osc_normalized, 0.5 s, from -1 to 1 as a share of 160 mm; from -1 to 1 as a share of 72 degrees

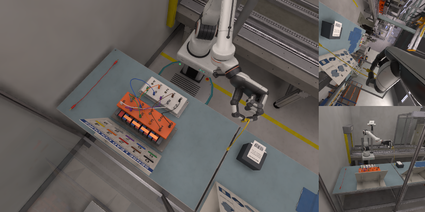R 577 387 439, 87 40 -27, -42 91 1, 0, tips 26 52 155, 28 77 157, 9 64 89, -14 61 79, -31 60 72. Base. Camera 943 160 1113, -32 -14 -94, -53 85 5

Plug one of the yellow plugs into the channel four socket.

[-0.006, -0.075, 0.163, 0.015, -0.025, -0.016, 1.00, -0.008, -0.050, 0.032, -0.006, 0.037, 0.024, 0.000, 0.006, -0.006, 0.000, 0.000, 0.000, 0.000, 0.000, 0.000, 0.000, 0.000, 0.000]
